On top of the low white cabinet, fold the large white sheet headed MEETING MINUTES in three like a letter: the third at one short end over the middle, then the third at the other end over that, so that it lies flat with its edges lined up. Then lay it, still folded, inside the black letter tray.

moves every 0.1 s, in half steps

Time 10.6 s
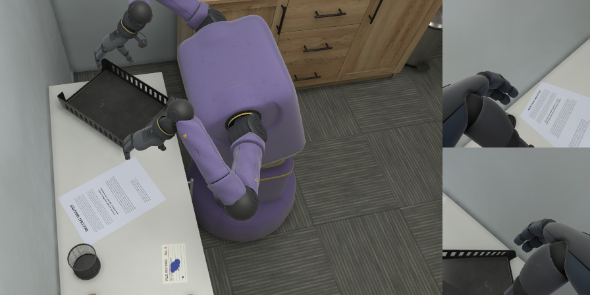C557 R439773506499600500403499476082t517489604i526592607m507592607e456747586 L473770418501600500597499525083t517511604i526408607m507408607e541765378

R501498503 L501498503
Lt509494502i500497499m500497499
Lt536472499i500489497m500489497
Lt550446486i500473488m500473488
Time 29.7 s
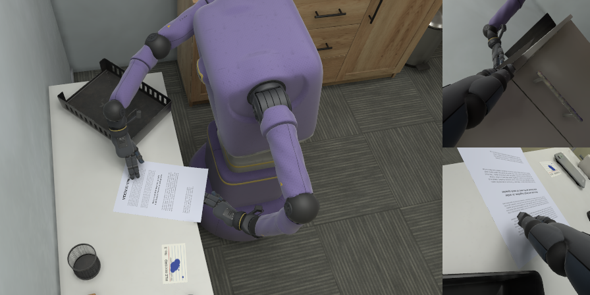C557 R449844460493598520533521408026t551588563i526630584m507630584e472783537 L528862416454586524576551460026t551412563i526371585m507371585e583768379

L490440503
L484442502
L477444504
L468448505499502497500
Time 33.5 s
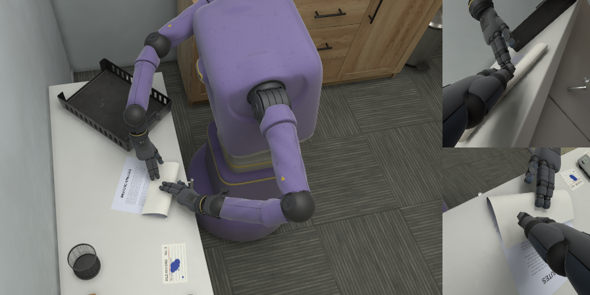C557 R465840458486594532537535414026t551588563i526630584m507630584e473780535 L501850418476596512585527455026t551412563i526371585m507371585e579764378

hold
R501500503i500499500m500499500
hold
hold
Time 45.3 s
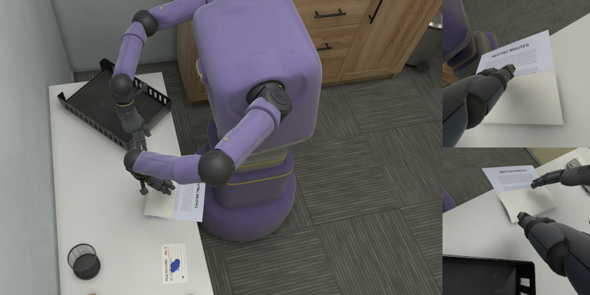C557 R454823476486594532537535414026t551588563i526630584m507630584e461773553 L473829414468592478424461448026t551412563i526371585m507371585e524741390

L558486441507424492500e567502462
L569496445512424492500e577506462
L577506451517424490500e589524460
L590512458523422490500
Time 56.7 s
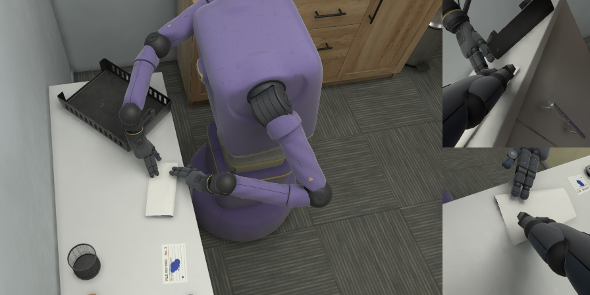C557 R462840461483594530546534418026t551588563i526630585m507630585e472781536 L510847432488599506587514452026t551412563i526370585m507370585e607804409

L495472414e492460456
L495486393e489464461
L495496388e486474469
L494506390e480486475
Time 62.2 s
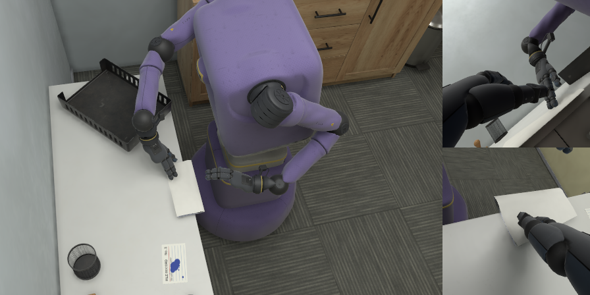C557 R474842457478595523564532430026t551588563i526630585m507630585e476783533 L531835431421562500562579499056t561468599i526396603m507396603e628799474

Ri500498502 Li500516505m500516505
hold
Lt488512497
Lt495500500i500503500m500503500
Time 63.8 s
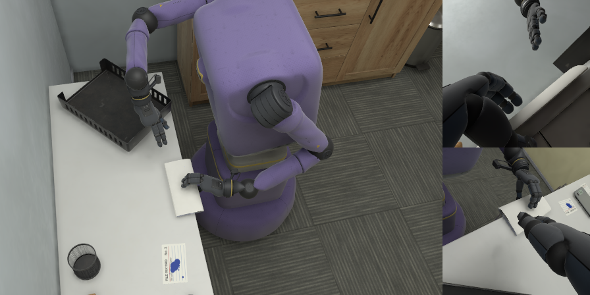C557 R467816480485596524549529417026t551588563i526630584m507630584e460773557 L506845431421562501562579500047t517491606i526428607m507428607e618815460

R467472601495522496500 L486496503e492508488
R463482604497520497500 Le497504492
R463486606497518497500
R459490609497518497500e506496614
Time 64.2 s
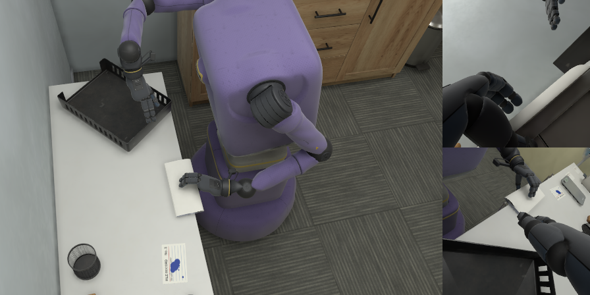C557 R459813502491597523536525410026t551588563i526630584m507630584e457773581 L504845431421562501562579500048t517491606i526428607m507428607e617816458

R459492610496518499500e515492614 L502498501
R459492610496518499500
R459496610496518499500
R459498609498516499500
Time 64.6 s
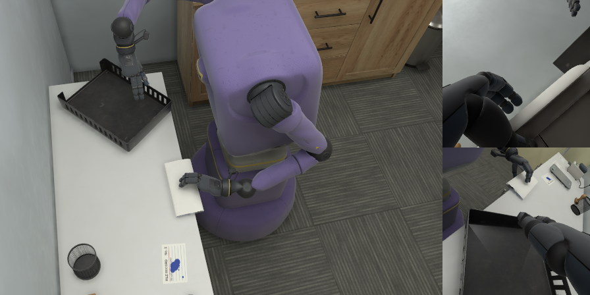C557 R450812523494598521525521406026t551588563i526630584m507630584e462772606 L505845431421562501562579500048t517492606i526428607m507428607e617816458

R460498607498516499500
R460500607498518499500
R461504605498518499500e546488574
R461504603498516499500
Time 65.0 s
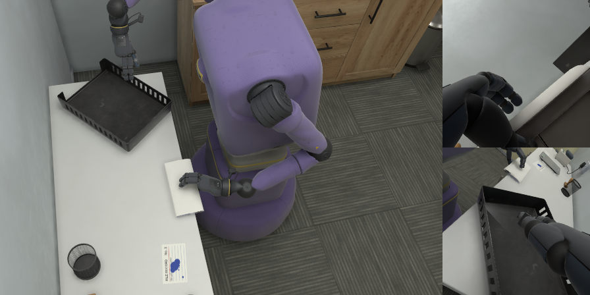C557 R440813549498598519512519403026t551588563i526630584m507630584e471771624 L504845431421562501562579500048t517492606i526428607m507428607e617816458

R461504605497516501500
R463506604497516501500
R468508593500514500500
R475506570500512500500
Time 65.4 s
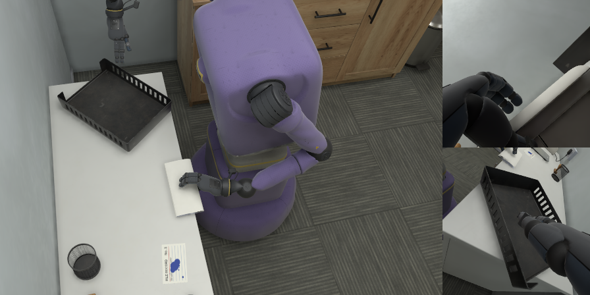C557 R432815570500598518501518402026t551588563i526630584m507630584e481769635 L505845432421562501562579500048t517492606i526428607m507428607e617816458

R485504544
R495500519
hold
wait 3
R503496497 L503500499
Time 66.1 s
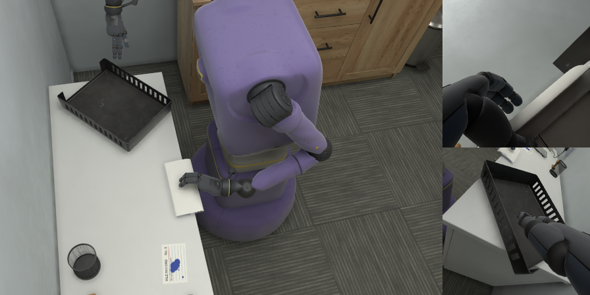C557 R431815574500598518499518402026t551588563i526630584m507630584e483769637 L504845432421562501562579500048t517492606i526428607m507428607e617816458

R502496494 L503500497
hold
R503498499500502500500
hold
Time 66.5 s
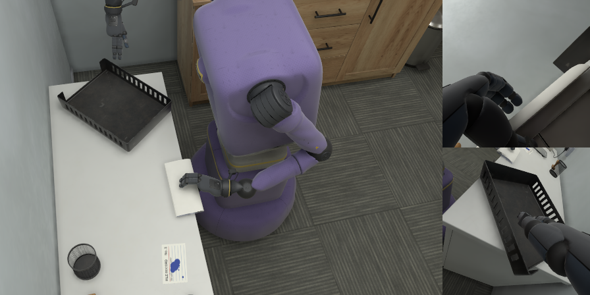C557 R431815573500598518499518402026t551588563i526630584m507630584e482769637 L505845431421562501562579500048t517492606i526428607m507428607e617816458

hold
L503492499t500495500i500505500m500505500
L504486500
L504482500t500495500i500505500m500505500
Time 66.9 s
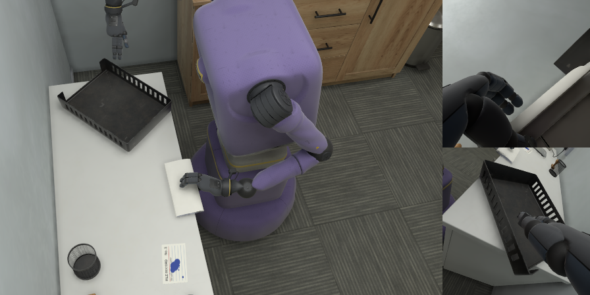C557 R431815573500598518499518402026t551588563i526630584m507630584e483769637 L505844431421562501562579500041t517488606i526431607m507431607e618815458

L504482500t500496500i500505500m500505500
L505482498t500496500i500505500m500505500
L505484498t500496500i500505500m500505500
L504484500t499496500i500505500m500505500
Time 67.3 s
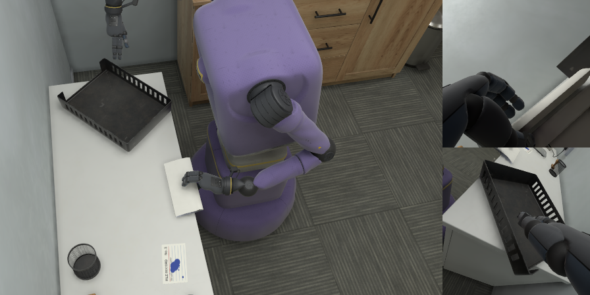C557 R431815573500598518499518402026t551588563i526630584m507630584e483769637 L506840431421562501562579500031t517484606i526437607m507437607e619814456

L504482500t499496500i500505500m500505500
L505482498t500495500i500505500m500505500
L505482498t500495500i500505500m500505500
L504484500t500495500i500505500m500505500
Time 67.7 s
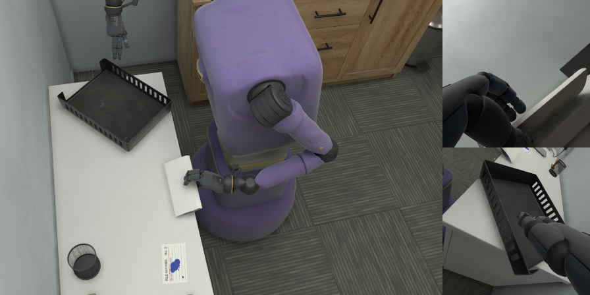C557 R431815573500598518499518402026t551588563i526630584m507630584e483769637 L506837431421562501562579500020t517479606i526444607m507444607e621812455

L504484500t500495500i500505500m500505500
L504484500t500494500i500505500m500505500e507492488
L504482500t500494500i500504500m500504500e508492486
L504482500t500494500e507492488
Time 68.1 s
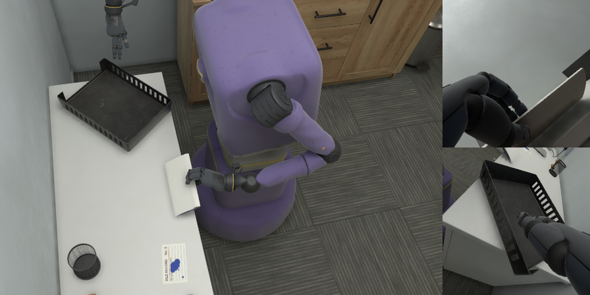C557 R431815573500598518499518402026t551588563i526630584m507630584e483769637 L507834431421562501562579500008t517473606i526449607m507449607e623810453

L505484498t500496499i500503499e506492490
R503496499 L504488500t501492498i500506498m500504499e503494493
L503492499t501491497i500507498m500504499e502498494
L502492501t500494498e500500494
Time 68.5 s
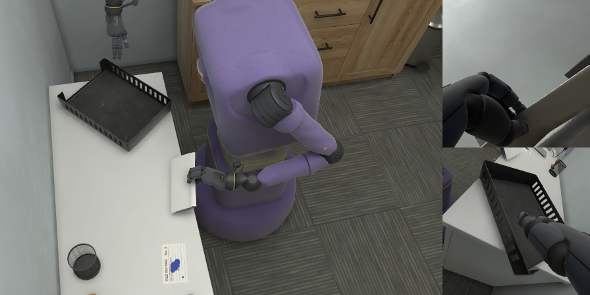C557 R431815573500598518499518402026t551588563i526630584m507630584e483769637 L507831431421562501562579500000t517467605i526452606m507452606e624809452

L502490501t500496499i500504499e501498492
L503488499t500498499i500503499e503494488
L503486499i500502499e503494486
L502490501t500499500m500501500e502498490
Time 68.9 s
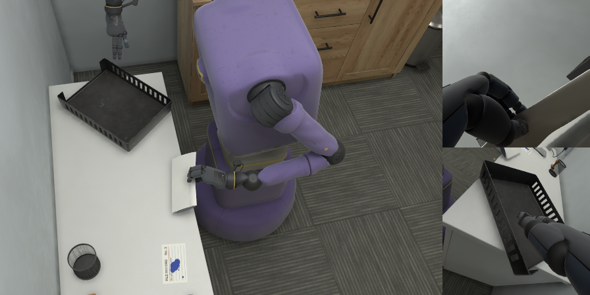C557 R431815573500598518499518402026t551588563i526630584m507630584e483769637 L507829431421562501562579500000t517468605i526453606m507453606e625807450

L500494500i500501500e500500494
Lt500499500e500500496
L503498499
hold
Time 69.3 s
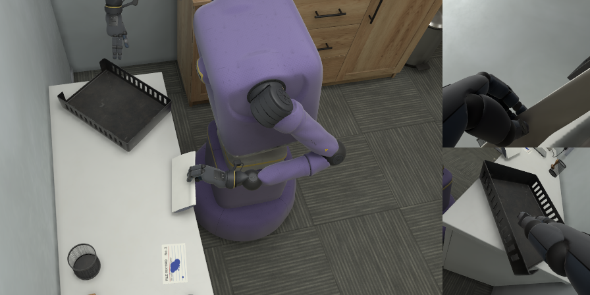C557 R431815573500598518499518402026t551588563i526630584m507630584e483769637 L507829431421562501562579500000t517469606i526453607m507453607e625807450

Lt500499500
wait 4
L493492497500514500500
L480484496500532500500
L465478497498552499500
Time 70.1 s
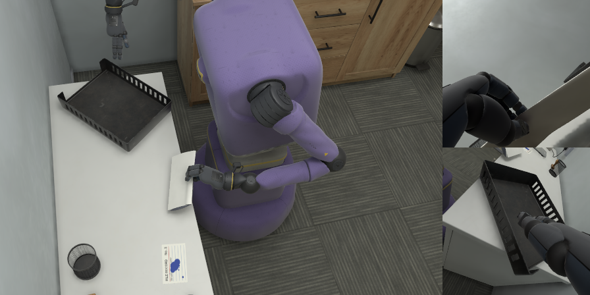C557 R431815573500598518499518402026t551588563i526630584m507630584e483769637 L506828431422562506562579495001t517469606i526453607m507453607e623807440

L454470503498562499500e430500350
L448466512499562497500
L446464522500556496500
L447464526500546496500
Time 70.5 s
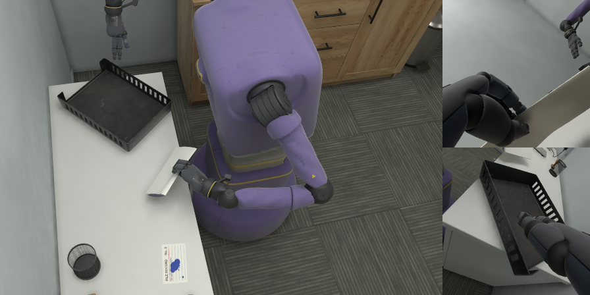C557 R431815573500598518499518402026t551588563i526630584m507630584e482769637 L496822433433564538555577468001t517469606i526453607m507453607e606806410

L449462531497538497500
L448456544497530497500
L447454552495524496500
L447452563493520495500e397484455
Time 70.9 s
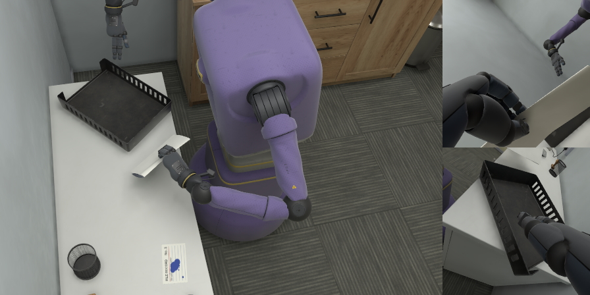C557 R431815573500598518499518402026t551588563i526630584m507630584e483769637 L483813443449567553547574452001t517469606i526453607m507453607e586802394

L448452572493516495500e396502480
L446460582495512496500e394514497
L444470588496508499500
L443480589496502499500
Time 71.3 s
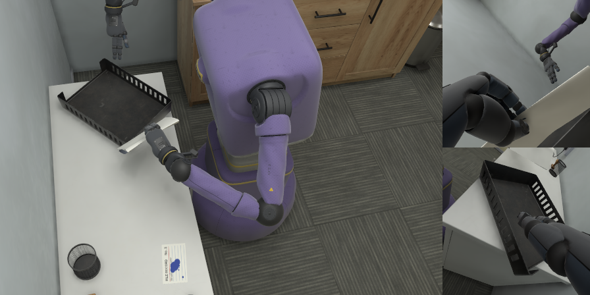C557 R431815573500598518499518402026t551588563i526630584m507630584e483769637 L470806459457572554545570444001t517469606i526453607m507453607e564803391

L445488590496496499500
L449494592496490499500e411538551
L451494590497486497500e421556574
L450494590499484497500
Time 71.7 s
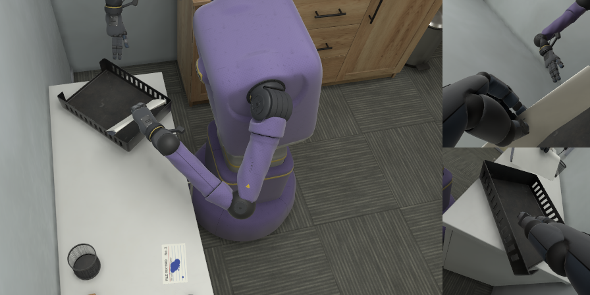C557 R431815573500598518499518402026t551588563i526630584m507630584e483769637 L458805477455575549550566445001t517469606i526453607m507453607e545810401

L447494591499482497500
L445496590497484497500
L444498588496486499500
L444504583496486499500
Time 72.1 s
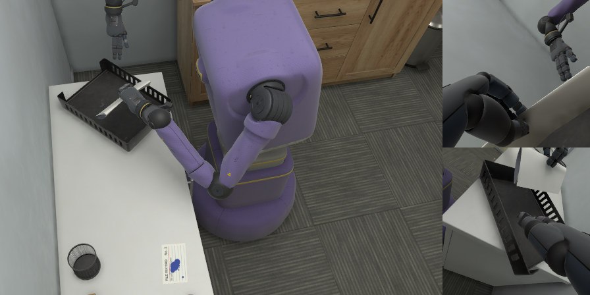C557 R431815573500598518499518402026t551588563i526630584m507630584e483769637 L445805495452577542558564449001t517469606i526453607m507453607e530820423

L442510582497488497500e445504590
L449512570499490497500e452496573
L460510553498494499500e466496558
L477506530498496499500e483496538
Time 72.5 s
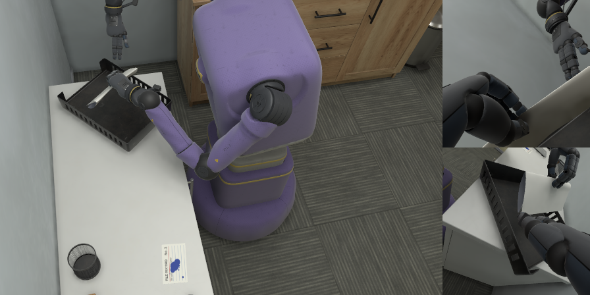C557 R431815573500598518499518402026t551588563i526630584m507630584e483769637 L434809510451579537563562453001t517469606i526453607m507453607e520820439

L492500510
hold
L503498499
hold
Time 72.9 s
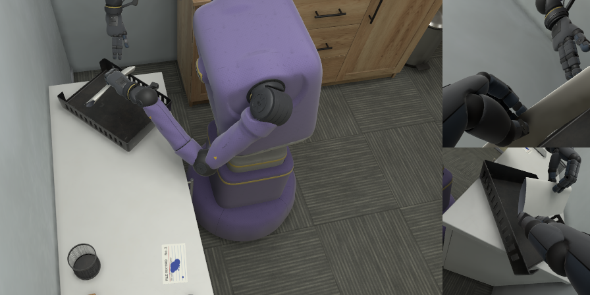C557 R431815573500598518499518402026t551588563i526630584m507630584e483769637 L432809512451579536564561453001t517469606i526453607m507453607e519820441

hold
L501516496
L500536496
L500554496
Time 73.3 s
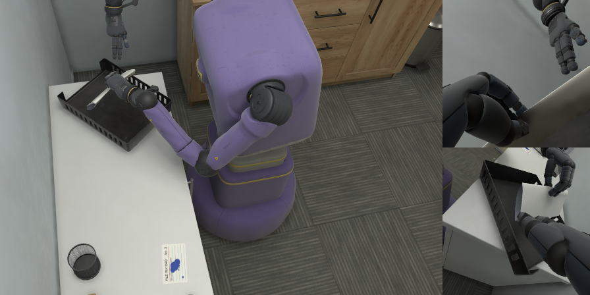C557 R431815573500598518499518402026t551588563i526630584m507630585e483769637 L432814511451579537563561453001t517469606i526453607m507453607e521821441

L500562496
L501558496
L503546497
L503530499
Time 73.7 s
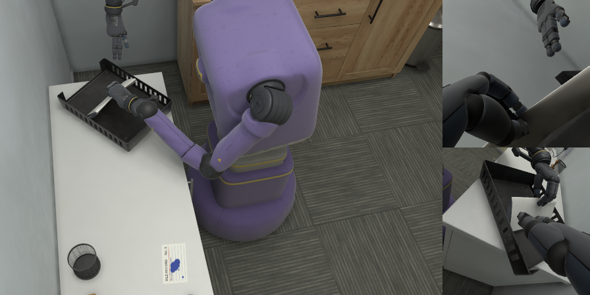C557 R431815573500598518499518402026t551588563i526630584m507630584e483769637 L432825511451579536563561453001t517469606i526453607m507453607e525823440

L503518499
L502508501499500497500t500502500i500497500m500497500
L503506499496500494500t500509500i500490500m500490500
L503510497492500488500t500513500i500485500m500485500
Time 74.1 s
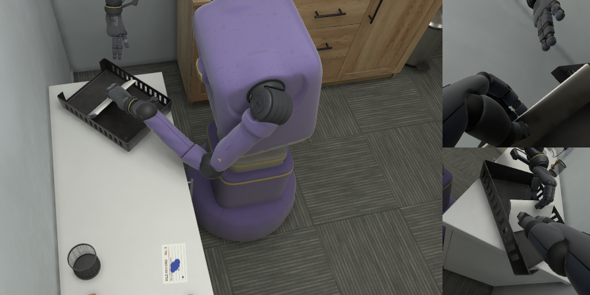C557 R431815573500598518499518402026t551588563i526630584m507630584e483769637 L432829511452580535565559452007t517472606i526449607m507449607e525823441

L507516494487500484500
L511520494486500481500
L511522494486500481500
L512524492487500484500
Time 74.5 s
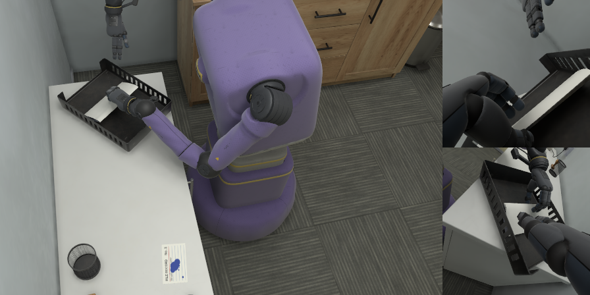C557 R431815573500598518499518402026t551588563i526630584m507630584e483769637 L434835509465590526572544447029t517482606i526437607m507437607e522822441

L513522490490500487500
L516516487493500491500
L518508488494500493500
L514502493
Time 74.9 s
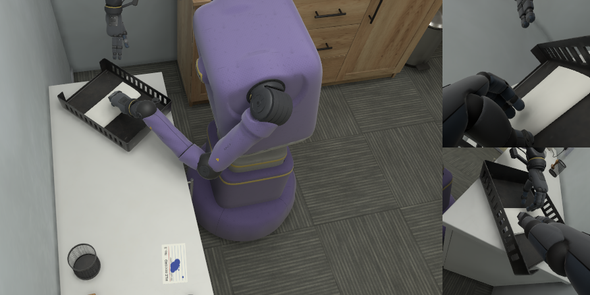C557 R431815573500598518499518402026t551588563i526630584m507630584e483769637 L437838507471593521575536445029t517482606i526437607m507437607e523822439

hold
hold
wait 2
L506488496499500497500
L509476493
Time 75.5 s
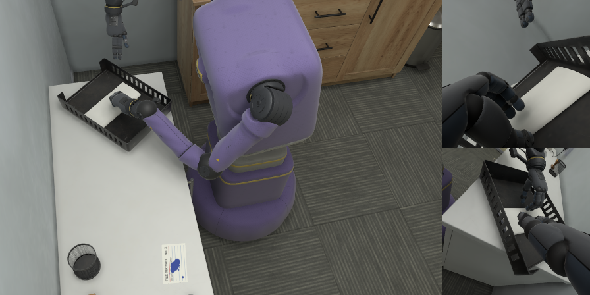C557 R431815573500598518499518402026t551588563i526630584m507630584e483769637 L437838507471593521575536445029t517482606i526437607m507437607e523822439

L511454489
L511432487t500505500i500495500m500495500
L511412487t500517500i500483500m500483500e467470474
L514404486t500527499i500473500m500473500e456456463
